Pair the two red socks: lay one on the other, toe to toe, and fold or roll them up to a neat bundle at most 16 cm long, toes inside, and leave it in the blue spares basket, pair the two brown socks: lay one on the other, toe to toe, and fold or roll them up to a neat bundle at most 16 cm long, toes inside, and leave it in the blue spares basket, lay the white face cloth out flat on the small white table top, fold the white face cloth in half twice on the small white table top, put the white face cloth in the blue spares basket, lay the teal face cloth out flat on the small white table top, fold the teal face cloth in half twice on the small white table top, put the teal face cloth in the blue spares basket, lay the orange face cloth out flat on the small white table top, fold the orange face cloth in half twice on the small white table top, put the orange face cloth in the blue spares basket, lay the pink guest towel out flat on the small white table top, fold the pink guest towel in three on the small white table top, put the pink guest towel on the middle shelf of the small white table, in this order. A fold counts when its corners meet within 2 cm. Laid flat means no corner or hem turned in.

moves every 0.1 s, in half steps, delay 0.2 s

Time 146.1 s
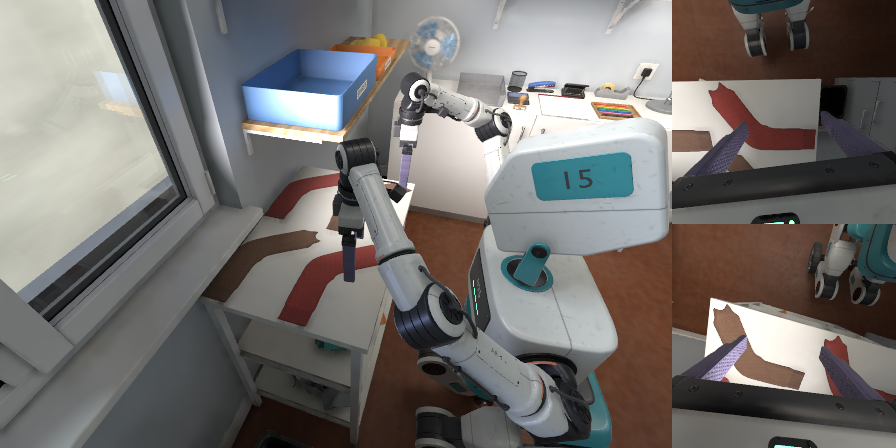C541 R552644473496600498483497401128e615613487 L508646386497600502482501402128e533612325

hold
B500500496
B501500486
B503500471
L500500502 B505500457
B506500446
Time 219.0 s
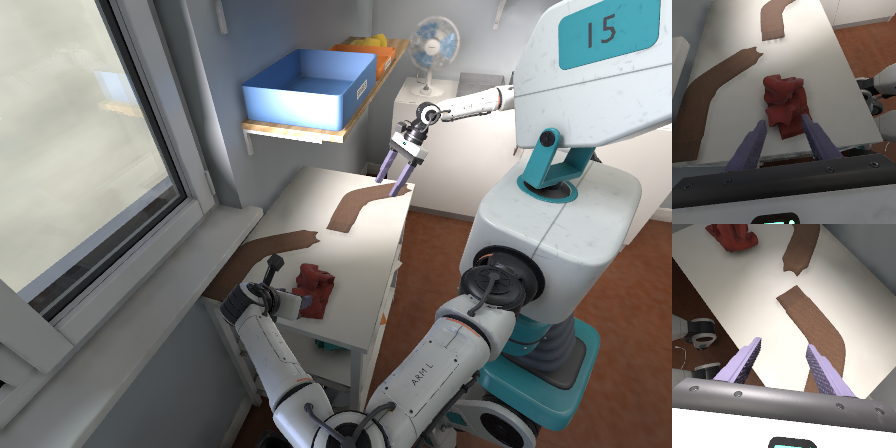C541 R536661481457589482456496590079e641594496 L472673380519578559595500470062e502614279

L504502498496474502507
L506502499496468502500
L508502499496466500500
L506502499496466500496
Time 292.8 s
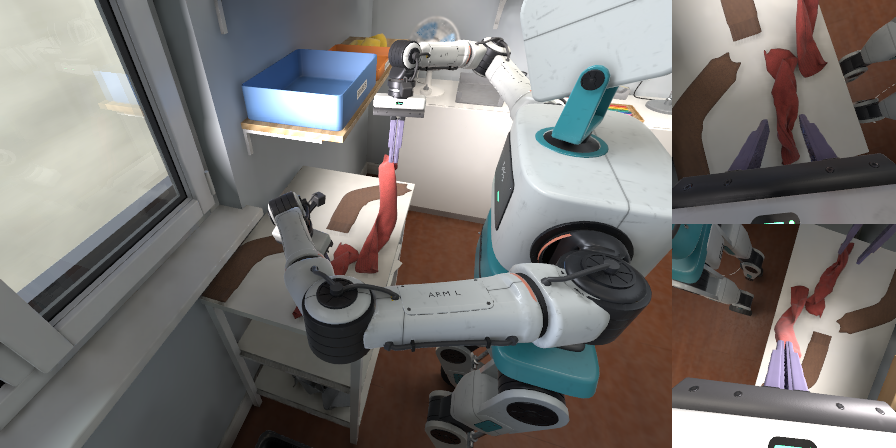C541 R538620458494599487401497517002e606570504 L486667400512596525589501455053e499591311

R517454548504500498500 L513502528494496503500
R517458552 L513500530494496503497
R516458554 L513502530496496504500
R518458556 L515502530496496502507
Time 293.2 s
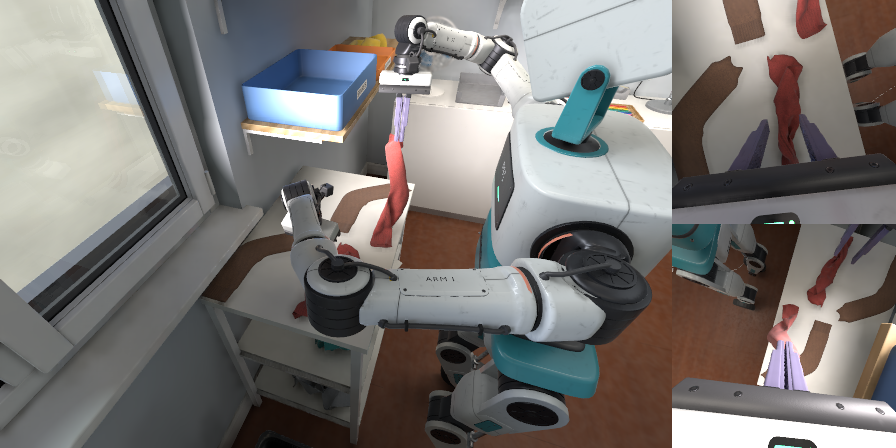C541 R542609468495599489401497516002e611569504 L489668407509597520591501459053e499589319

R520462558502500500500 L515502530496498502500
R522466559e518494500 L511502527496498502500
R517474548502500498500 L508504521
R510482535 L506504515500500502500
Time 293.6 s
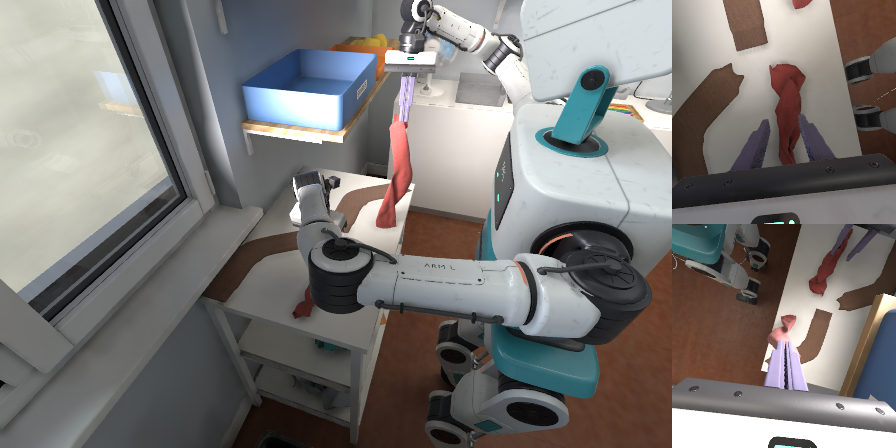C541 R547601481495599489401497517002e615569505 L492668413507598517592500461050e500588327

R504492519 L503504508
R501498506502500500500 L502500504
R500500500
hold
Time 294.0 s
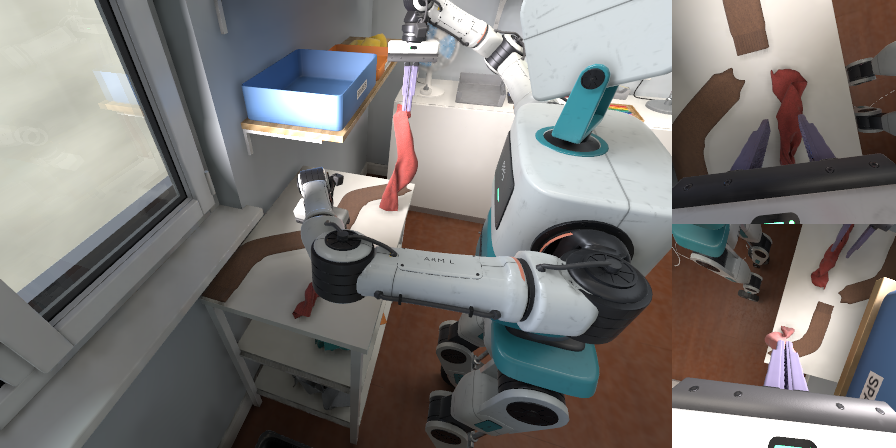C541 R549597487496599490401497516002e617568505 L493669416506598516592501461050e501588331

hold
hold
hold
hold
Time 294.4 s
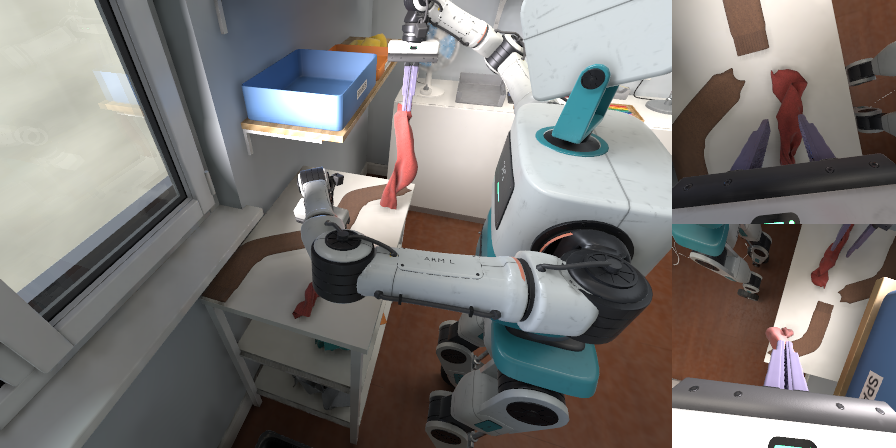C541 R549597487496599490401497516002e617568505 L493669416506598517592501461050e501588331

hold
hold
hold
hold
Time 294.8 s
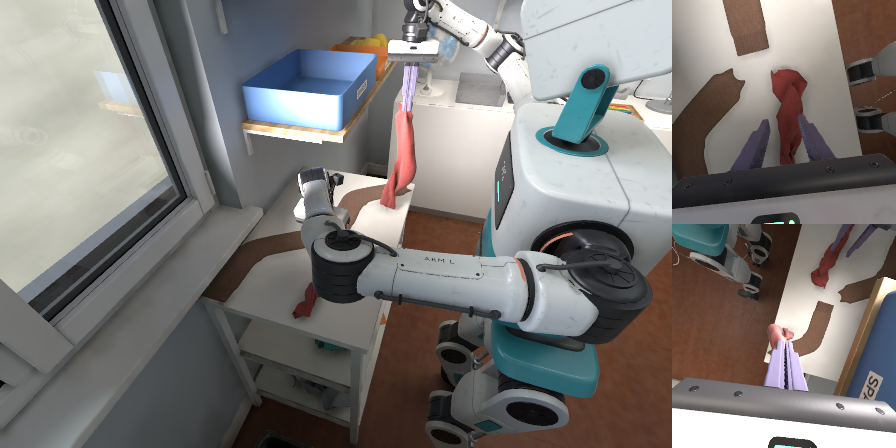C541 R549597487496599490401497516002e617568505 L493669416506598517592501461050e501588331

hold
hold
hold
hold
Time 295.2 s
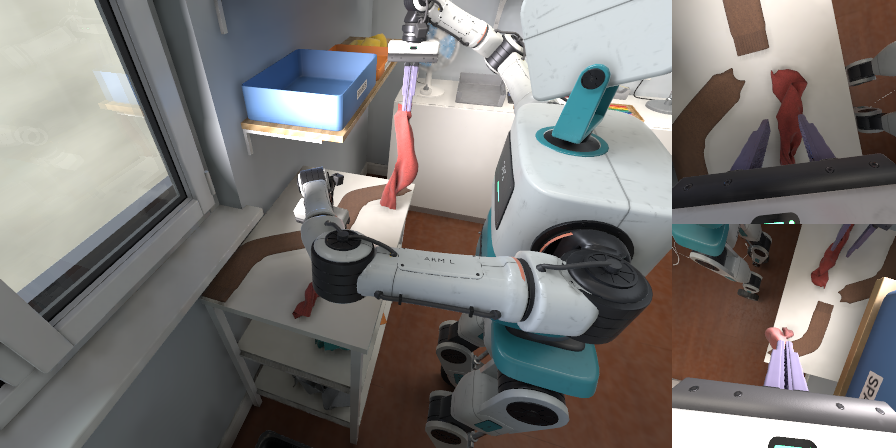C541 R549597487496599490401497516002e616568505 L493669416506598517592501461050e501588331

hold
hold
hold
hold
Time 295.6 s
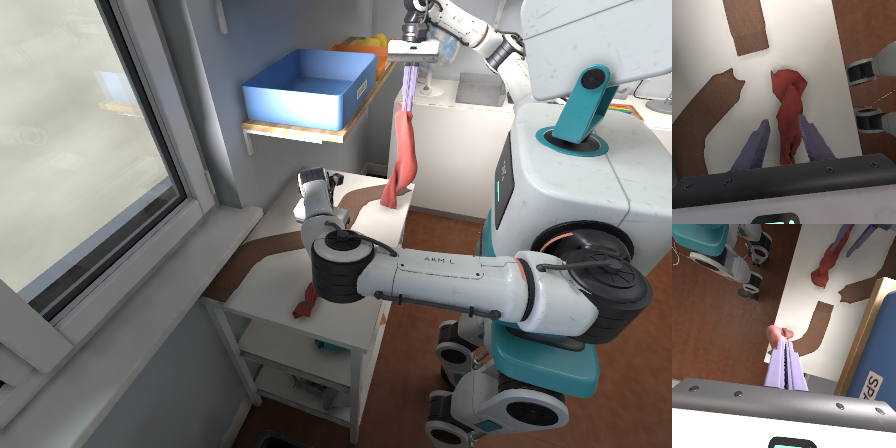C541 R549597487496599490401497516002e616568505 L493669416506598517592501461050e501588331

hold
hold
hold
hold
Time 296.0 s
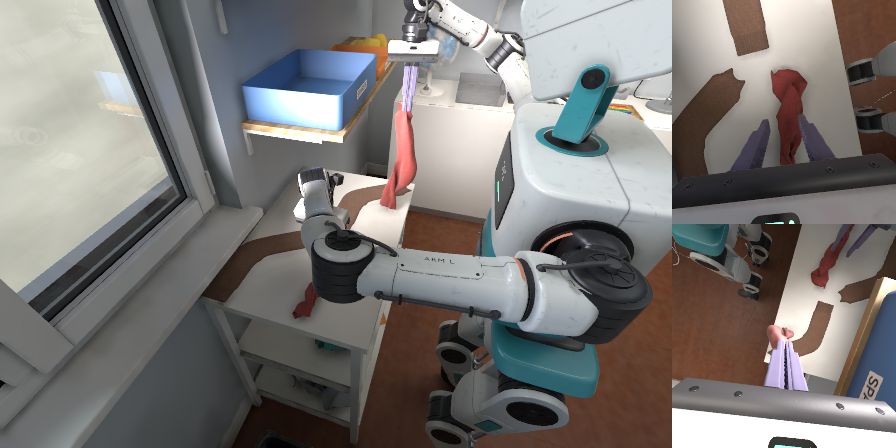C541 R549597487496599490401497516002e616568505 L493669416506598517592501461050e501588331

hold
hold
hold
R500498498 L504500515498498500505
R498496498498500502500 L511502531496498502512
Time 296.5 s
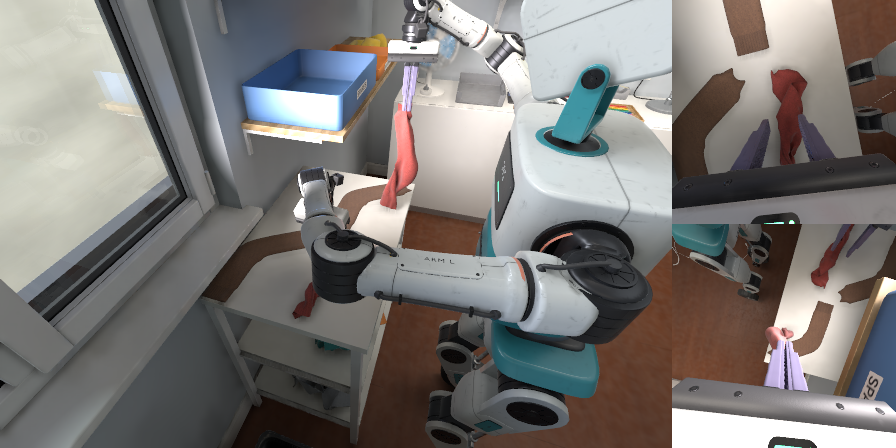C541 R549597487496599490401497516002e616568505 L493669416506598517592501461050e501588331

R498492500494500501500 L519508546494496501500
R498490502492500501500 L523514553494494503508
R498486502490500501500 L526518555494496503500
R500482500488500503500 L526524553496496504500
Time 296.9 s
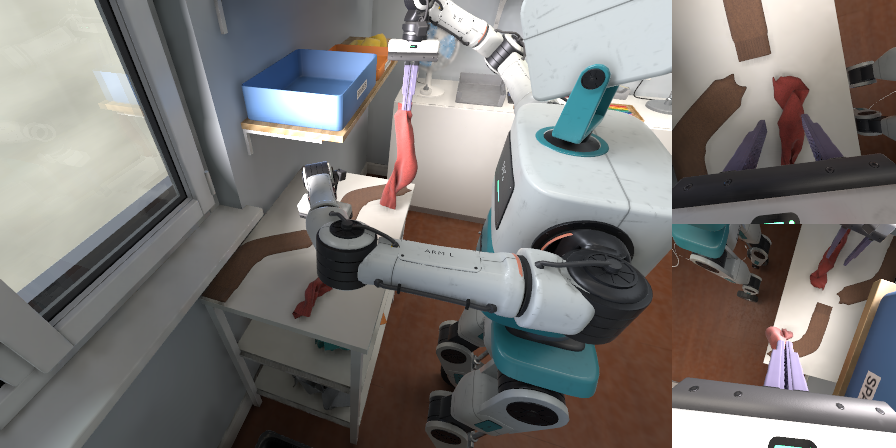C541 R549596487495599488401497517002e616568505 L495670422505599514593500463062e503589338

R502480500486500502500 L525530549
R502478500484500502500e508492497 L523534545500498502500
R500476498481500504500e506488497 L520544540
R498474496481500504500e502492498 L516552534500500500505
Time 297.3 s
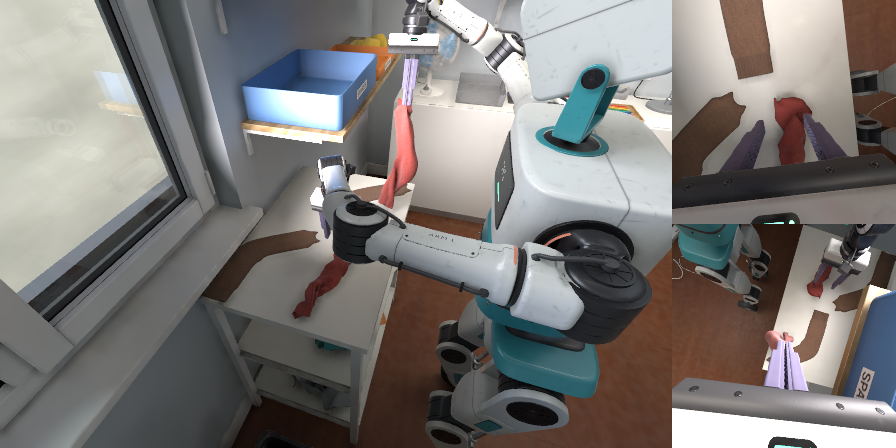C541 R549592487493597477401497517002e617567504 L502676435503599510594501466068e510593355

R500480496486500502500e502492498 L511546525
R500486496490500501500 L506534515
R500490496494500501500 L504518504500500500497
hold
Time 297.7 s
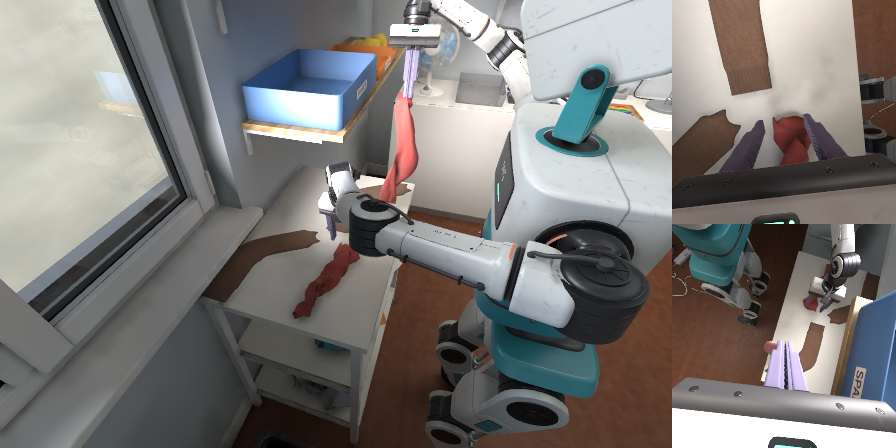C541 R549587487491594466402497517002e617566504 L505685441503599510594500466074e515599361

hold
hold
hold
hold
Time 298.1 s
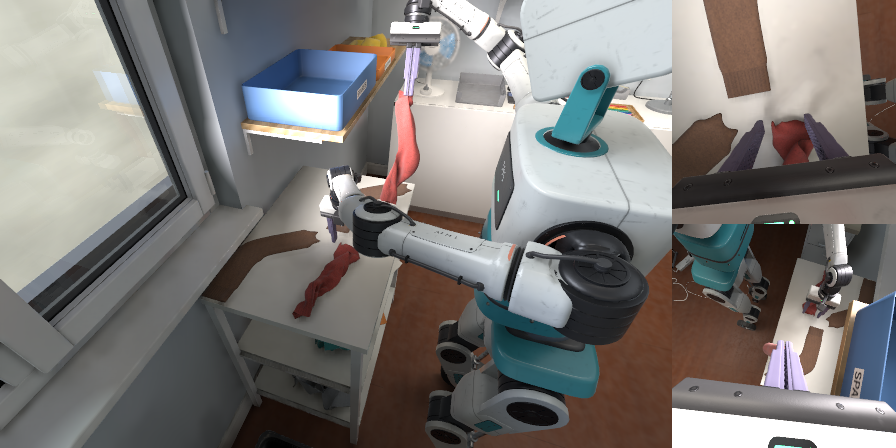C541 R549586486490593464402496517002e617566504 L506687442503599510594500466071e516600362

hold
L500502500
L500504500
L500506500
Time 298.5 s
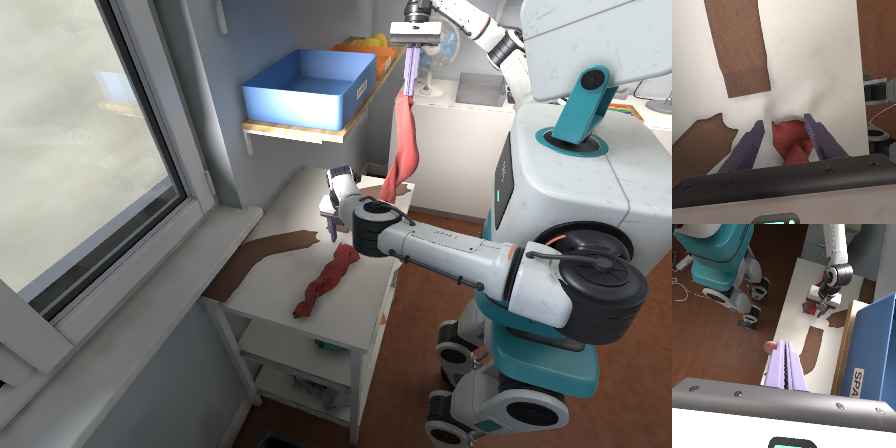C541 R549586486490593464402496517002e617566504 L505687442503599510594500466071e516600362

L500506502
L500506502
L500506500
L500506498
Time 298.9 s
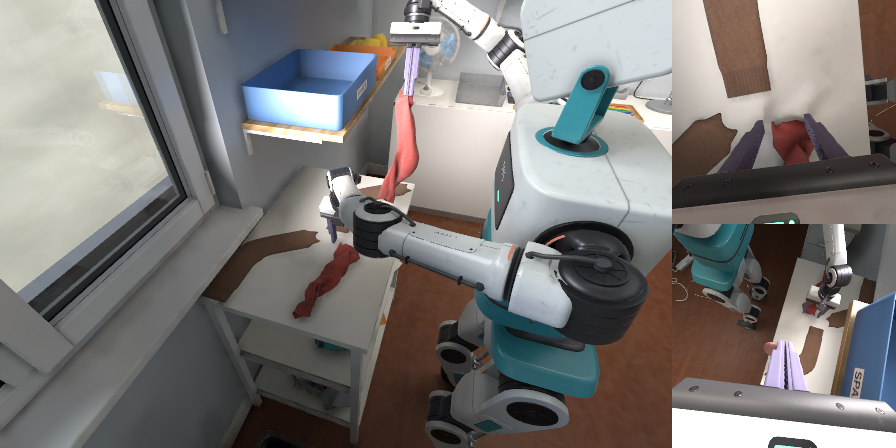C541 R549586486490593464402496517002e617566504 L505688442503599510594500466071e517601363

L500506500502500502464
L500504500
L500502500500500500500
L500500500
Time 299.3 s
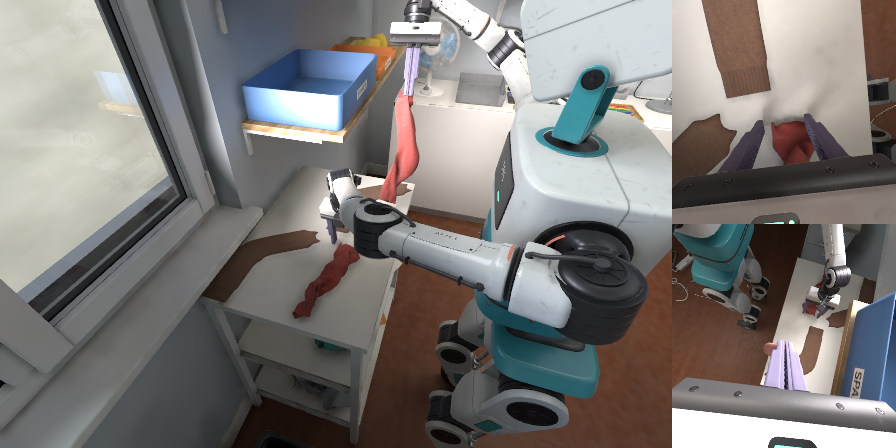C541 R549586486490593464402496517002e617566504 L505690442502599510594501466071e517602362

hold
hold
L500502500500500500490
L500506500500500500490
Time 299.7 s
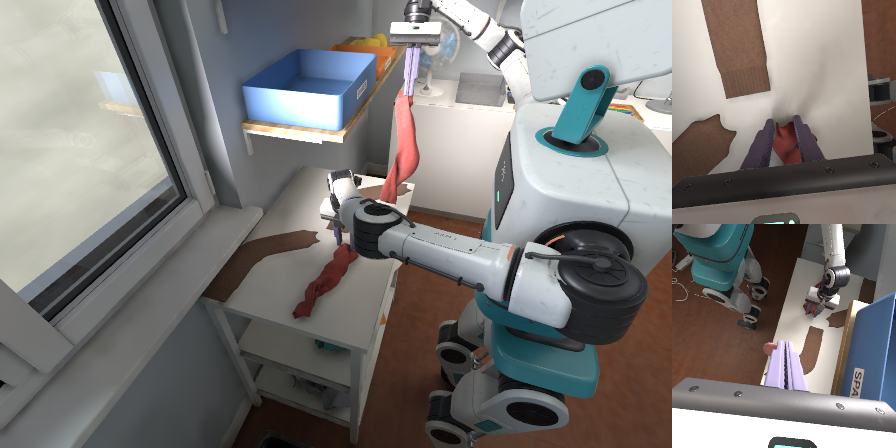C541 R549586486490593464402496517002e617566504 L505690442502599510594501466035e517602362

L500506500500500500490
L500506500500500500490
L500506500500500500493
L500506500500500500493
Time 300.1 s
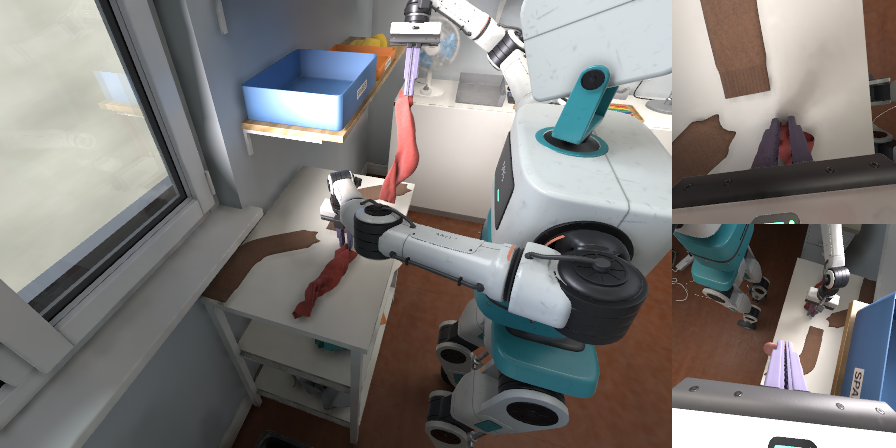C541 R549586486490593464402496517002e617566504 L505691442502599510594501466015e517602362

L500506500
hold
hold
hold
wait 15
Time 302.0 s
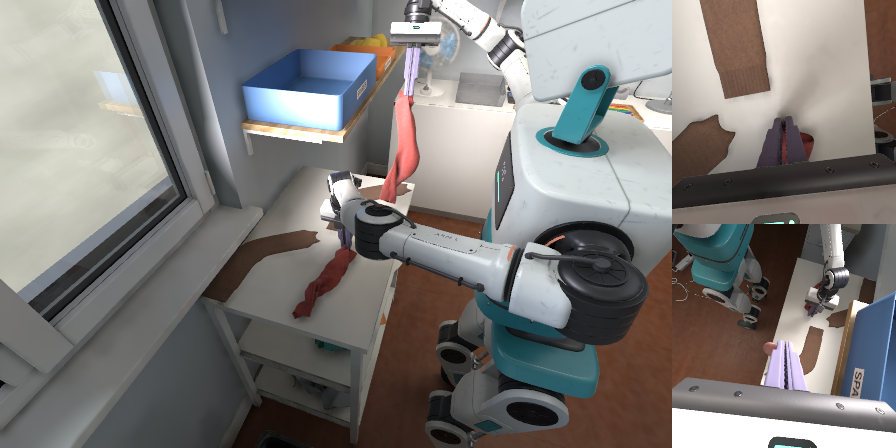C541 R549586486490593464402496517002e617566504 L505691442502599510594501466008e517603363

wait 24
L500506498
hold
hold
L502488496
L503468492
L501450488
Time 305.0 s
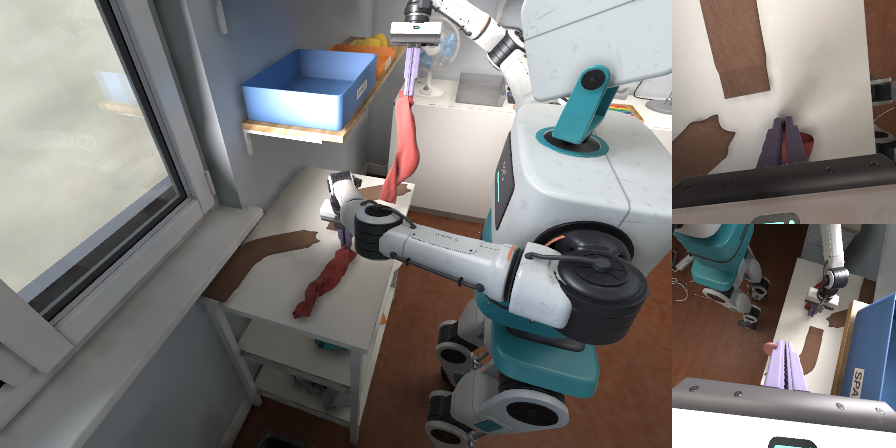C541 R549586486490593464402496517002e617566504 L506691442502599510594501466008e517603363

L498440484
L492436481
L489436475
L487438468
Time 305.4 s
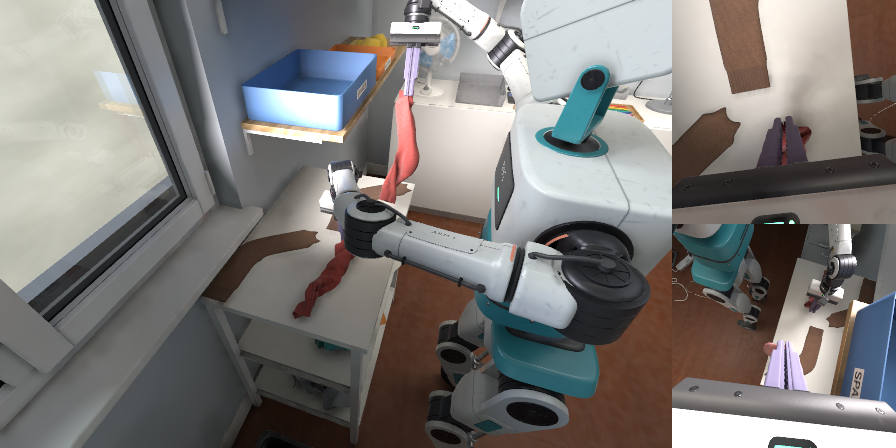C541 R549586486490593464402496517002e617566504 L505680439502599511594502466008e512596358

L484442464
L482448464
L484450464
L484450460
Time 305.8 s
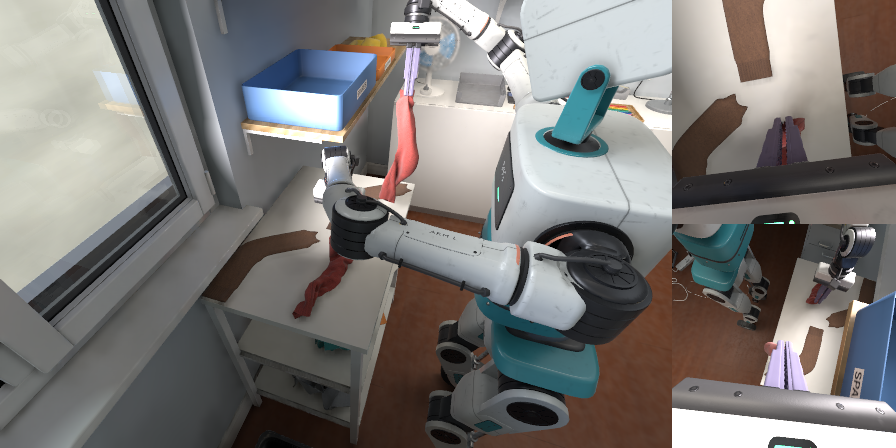C541 R549586486490593464402496517002e617566504 L502666432502599511594502466008e507588350

L481450456
L477450455
L477452455
L478452457
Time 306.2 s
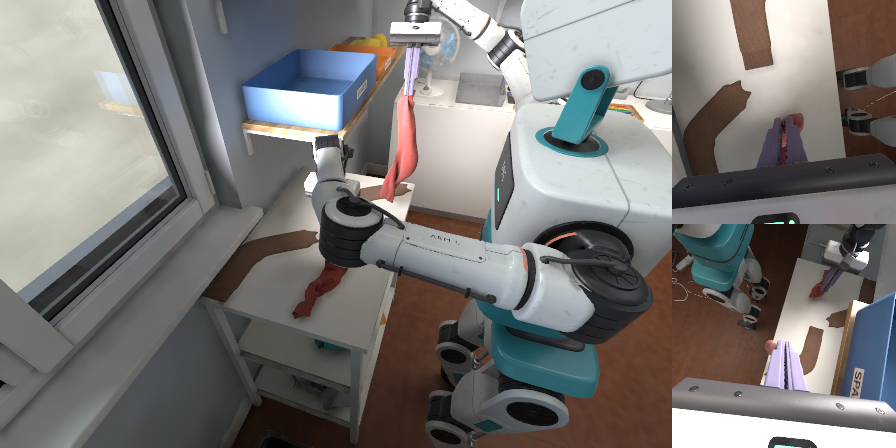C541 R549586486490593464402496517002e617566504 L498655423502599511594502466008e504581341

L478450457
L482448462
L486444464
L486444466
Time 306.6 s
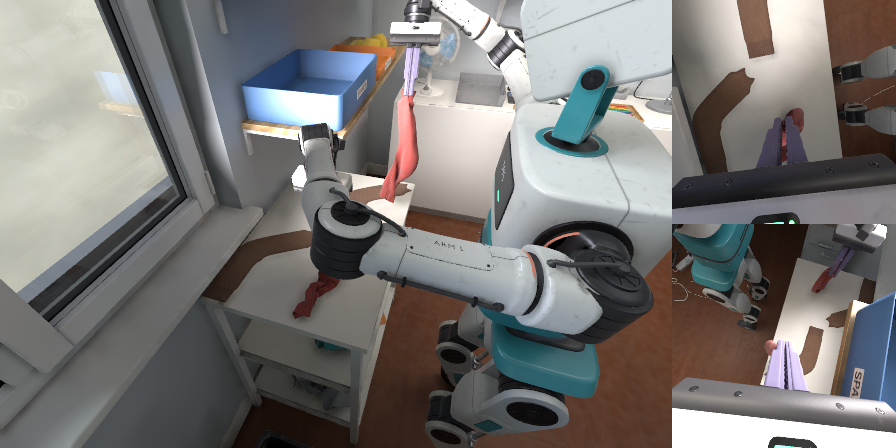C541 R549586486490593464402496517002e617566504 L493644413502599511594501466008e502576331

L487442470500500498500
L489440471502500498500
L487440470504500498500
L485440472506500497500
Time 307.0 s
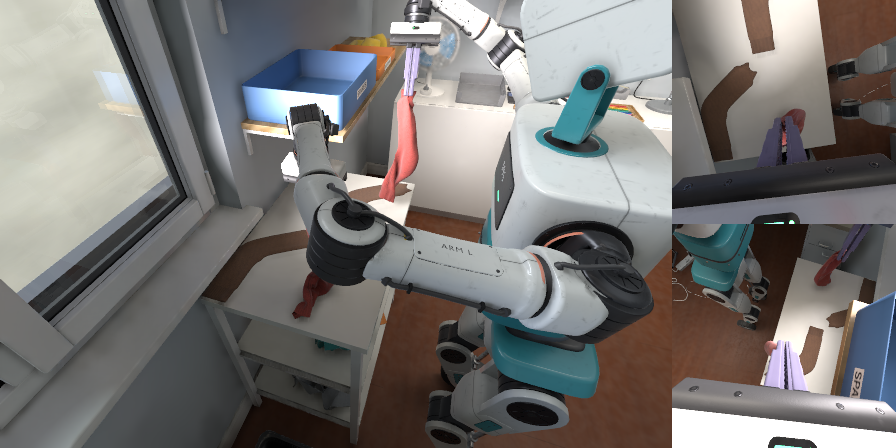C541 R549586486490593464402496517002e617566504 L490631406503599511594501466008e502570324

L483440474506500497500
L485440472506500497500
L489440473508500497500e507478469
L491442473510500497500
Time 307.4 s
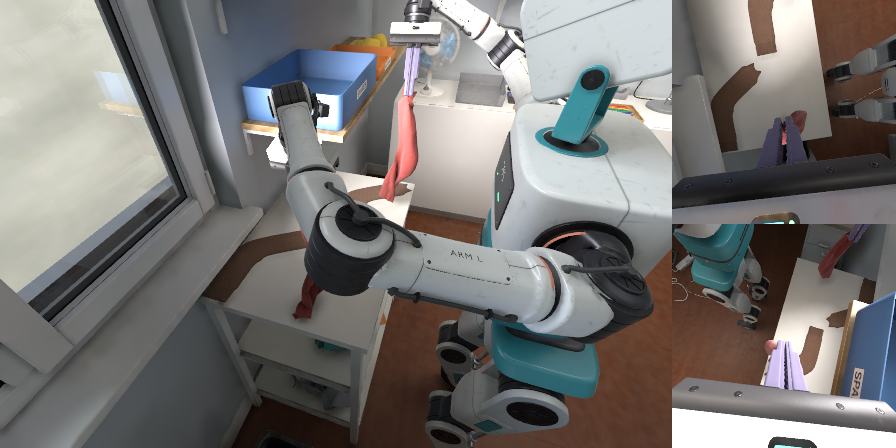C541 R549586486490593464402496517002e617566504 L486618400505599516594501466008e502566318

L489442475508500497500
L489440475509500495500
L488440477511500495500
L492450481508500497500
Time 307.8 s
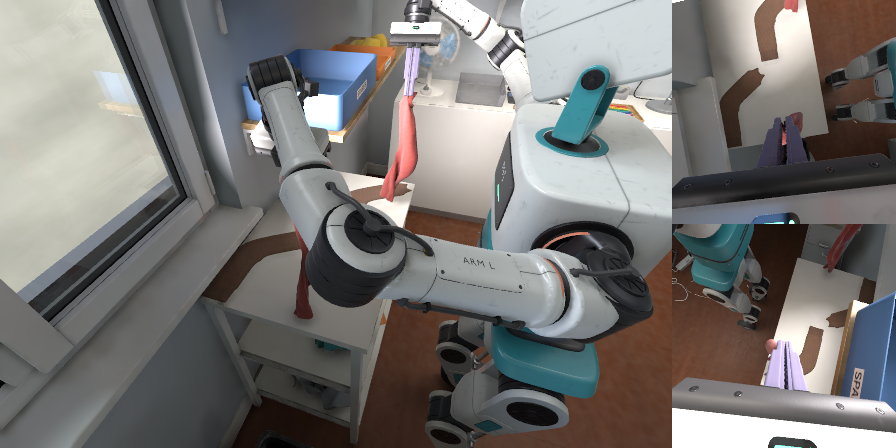C541 R549586486490593464402496517002e617566504 L484604394507597523594501466008e504562311

L496464485506500499500
L499484494
hold
L500500500
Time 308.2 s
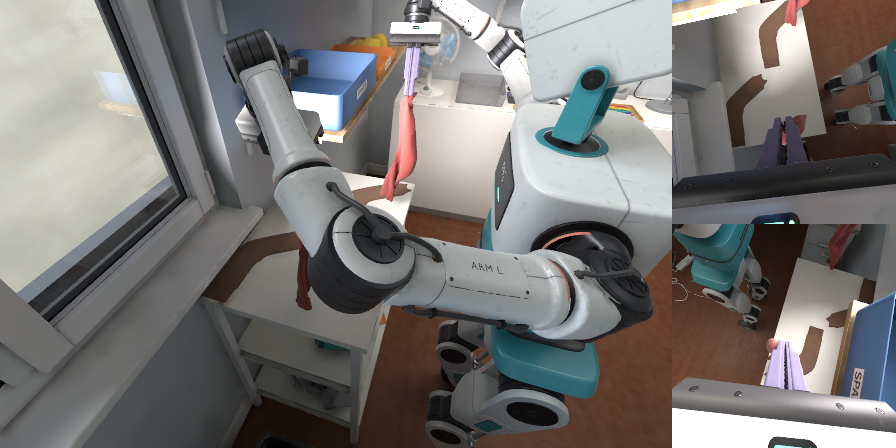C541 R549586486490593464402496517002e617566504 L482595391509595529594501466008e505560307

hold
hold
hold
hold
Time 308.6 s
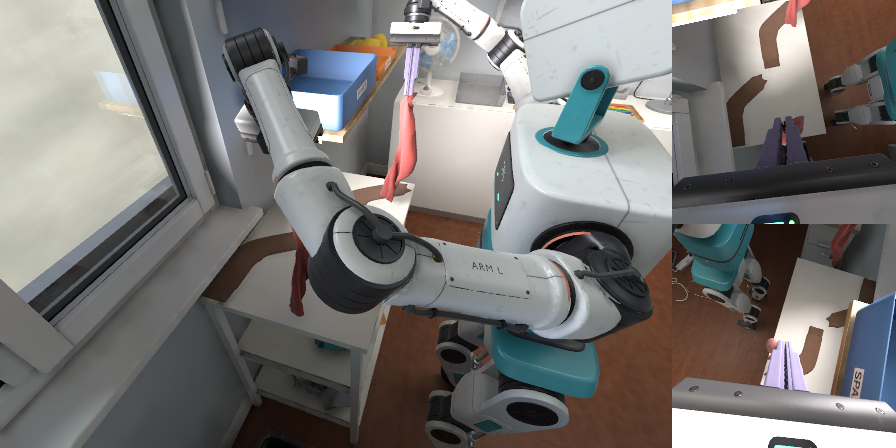C541 R549586486490593464402496517002e617566504 L482595390509595529594501466008e505560307

hold
hold
hold
hold
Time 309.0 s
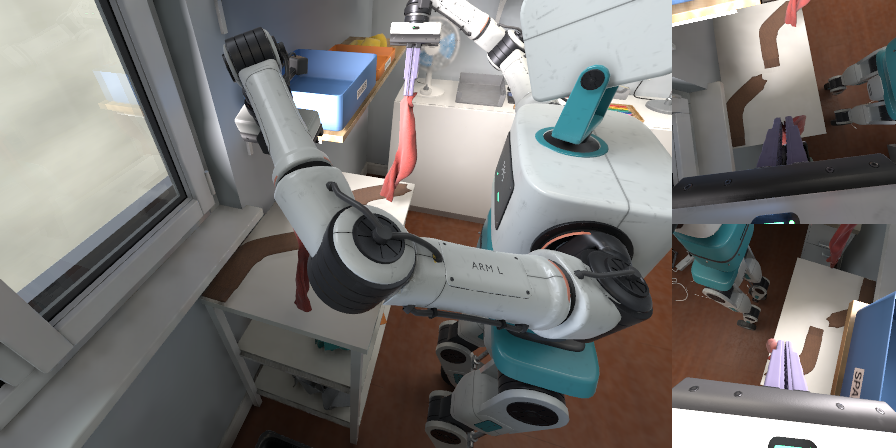C541 R549586486490593464402496517002e617566504 L482595390509595529594501466008e505560307

hold
hold
hold
hold
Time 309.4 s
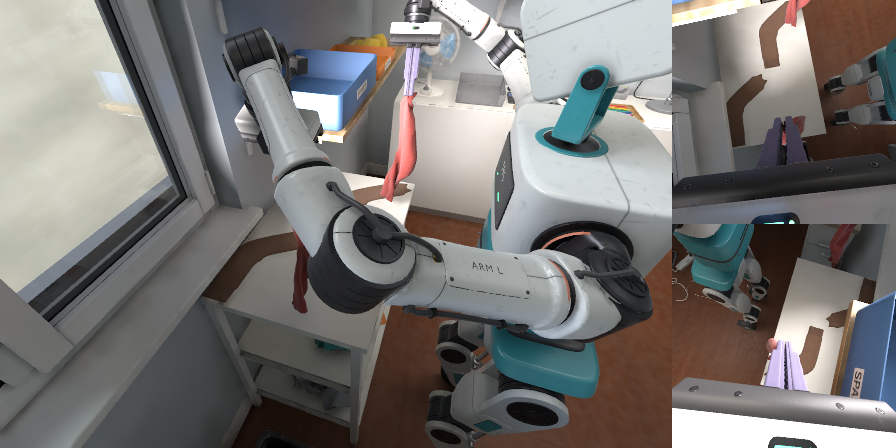C541 R549586486490593464402496517002e617566504 L482595391509595529594501466008e505560307

hold
hold
hold
hold
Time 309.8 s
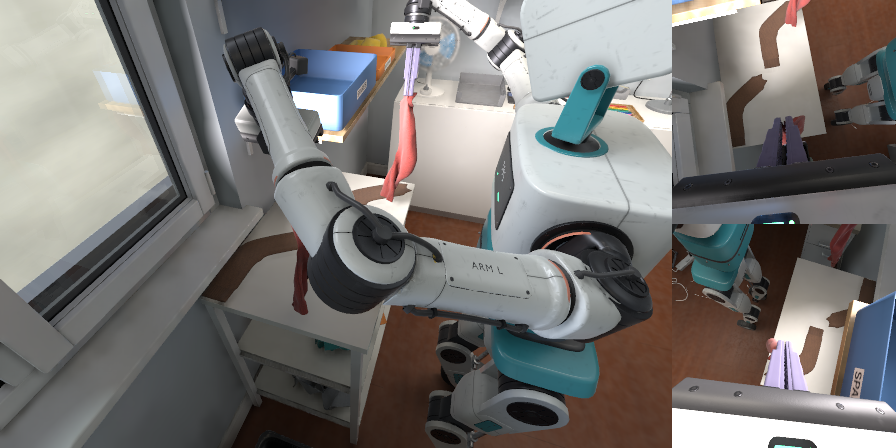C541 R549586486490593464402496517002e617566504 L482595391509595529594501466008e505560307

hold
hold
hold
hold
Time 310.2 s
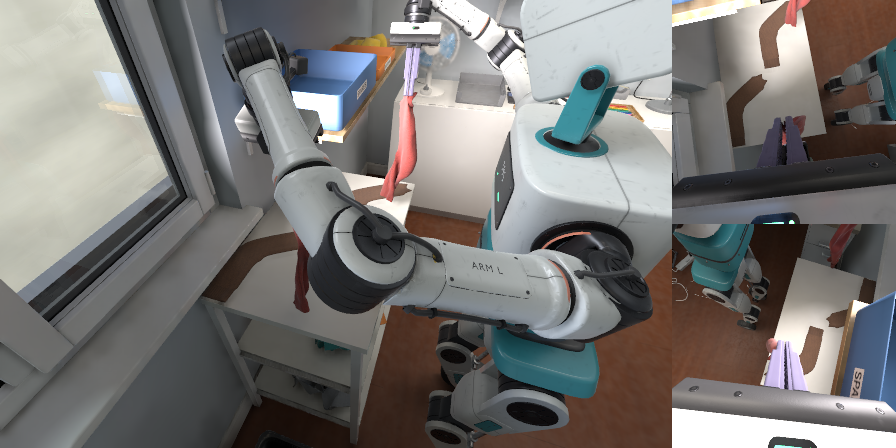C541 R549586486490593464402496517002e617566504 L482595391509595529594501466008e505560307

hold
hold
hold
hold
hold
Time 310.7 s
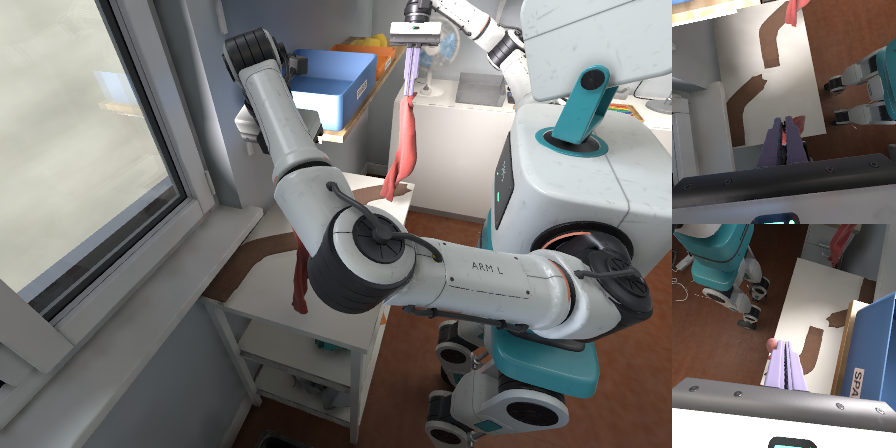C541 R549586486490593464402496517002e617566504 L482595390509595529594501466008e505560307

hold
hold
hold
L511502489
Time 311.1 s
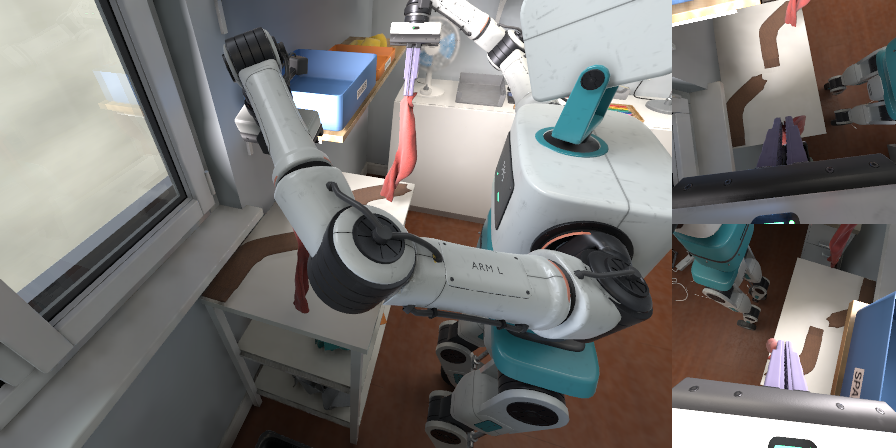C541 R549586486490593464402496517002e617566504 L482595390509595529594501466008e505560307

L522506478
R500500498 L533512473
L541518474
L537528490
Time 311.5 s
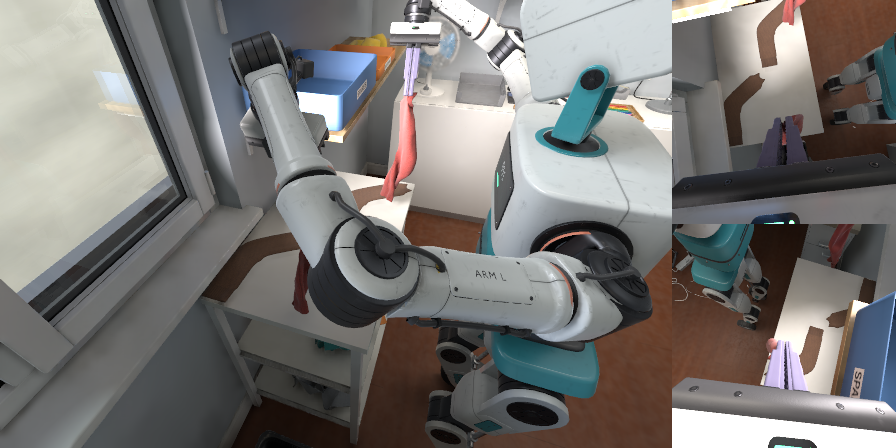C541 R549586486490593464402496517002e617566504 L485596387509595529594501466008e505560304

L529538509
L524542525e495508506
L520540534e495506513
L520536538
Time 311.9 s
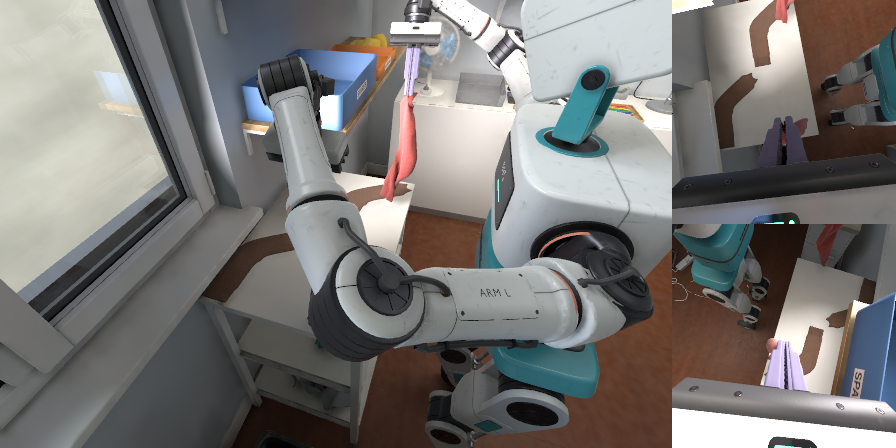C541 R549586486490593464402496517002e617566504 L493604388509595529594501466008e505564298

L518538538
L518540538
L518542536
L518544534
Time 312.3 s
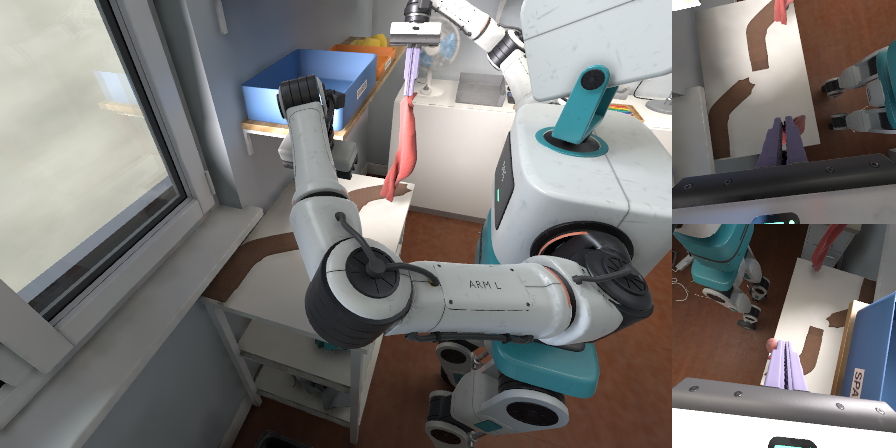C541 R549586486490593464402496517002e617566504 L497611395509595529594501466008e504565302

L514544534502500498500
L514544534
L514542534
L516542534502500500500
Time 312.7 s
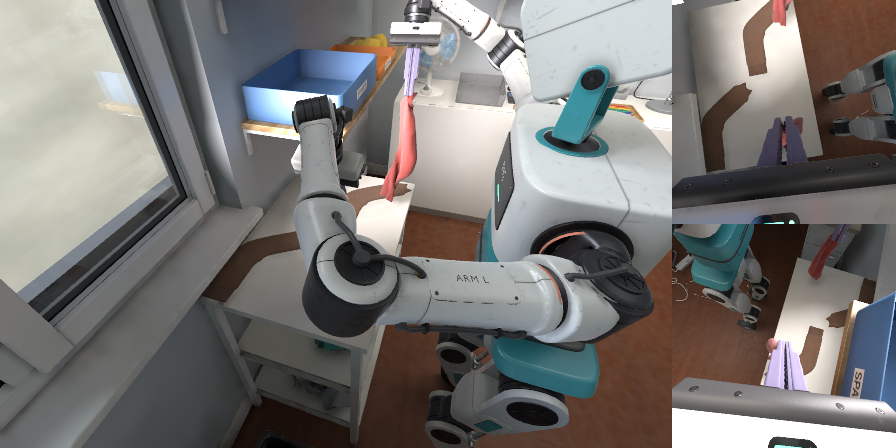C541 R549586486490593464402496517002e617566504 L501621402510595529594500466008e502569307

L514542534
L515542532502500500500
L515542532
L514544534502500498500e497514526
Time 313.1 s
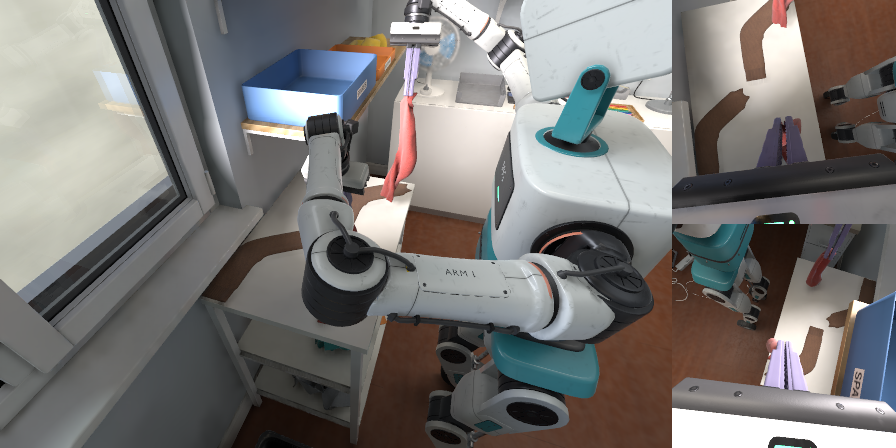C541 R549586486490593464402496517002e617566504 L505630410510595530594500466008e501573312

L513546534
L515546532502500500500
L514546534
L516544534502500500500
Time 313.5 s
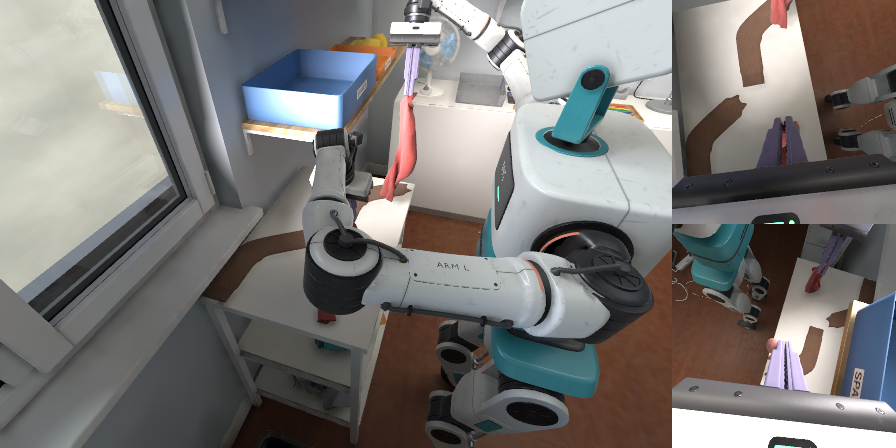C541 R549586486490593464402496517002e617566504 L508640417511595531594500466008e500576319

L517542532
L515542532504500500500
L513546534
L514548534502500498500
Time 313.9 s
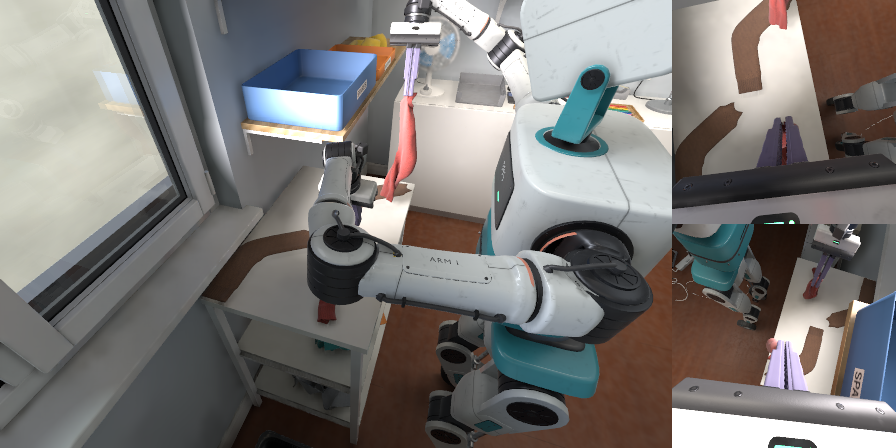C541 R549586486490593464402496517002e617566504 L512650424511594532594500466008e500581325

L516546536
L516548534502500500500
L515548532504498500500
L513546532
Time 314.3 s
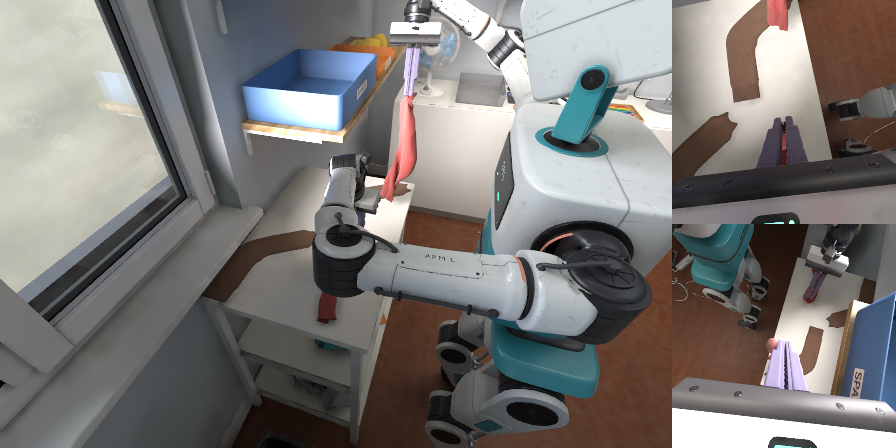C541 R549586486490593464402496517002e617566504 L515662433512594533594500466008e502589334

L513546532502500500500
L515546532502500500500
L517544532504500498500
L516542534
